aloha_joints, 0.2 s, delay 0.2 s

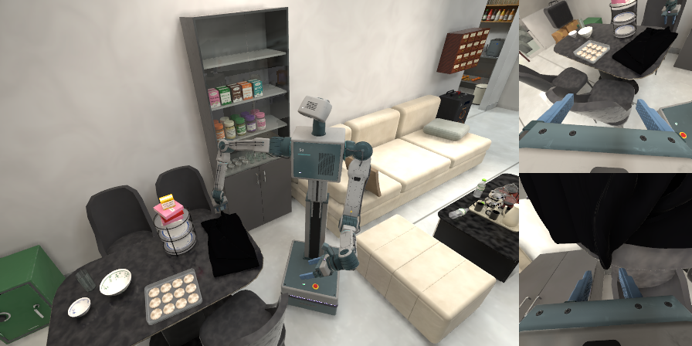R joints -62 72 83 65 -43 -40, 57 -724 816, -30 -16 -94, 65 -75 -8, 47. L joints 35 -4 78 54 -102 -90, 665 27 1100, 1 -83 -56, -94 19 -29, 110. Torso joints 915. Camera 1448 114 2162, -79 -28 -55, -28 96 -8
[0.618, -0.077, 1.360, 0.938, -1.776, -1.573, 1.00, -1.074, 1.248, 1.450, 1.130, -0.756, -0.698, 0.42, 0.915]

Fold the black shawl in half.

[0.617, -0.077, 1.363, 0.938, -1.776, -1.572, 1.00, -1.007, 1.159, 1.373, 1.165, -0.683, -0.860, 0.37, 0.915]
